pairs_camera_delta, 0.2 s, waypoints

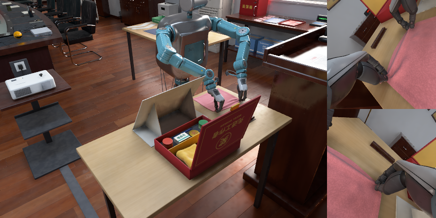R 339 4 1537, 5 85 53, 49 44 -75, 0, tips 15 37 125, 21 51 126, 5 51 125. L 508 -65 1631, 4 85 53, -12 -52 84, 0, tips 15 -38 125, 21 -52 125, 3 -50 126. Base. Camera 854, -5 -85 -53

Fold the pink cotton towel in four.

R: position x=-3 y=-2 z=+1 rotation rx=-0.6 ry=+0.2 rz=-0.3 thumb thumb_x=+5 thumb_y=+40 thumb_z=-21 index index_x=-3 index_y=-26 index_z=-14 middle middle_x=-1 middle_y=-12 middle_z=-7 | L: position x=-2 y=-3 z=+3 rotation rx=-0.7 ry=+0.1 rz=-0.1 thumb thumb_x=+5 thumb_y=-39 thumb_z=-21 index index_x=-2 index_y=+24 index_z=-14 middle middle_x=+2 middle_y=+14 middle_z=-9
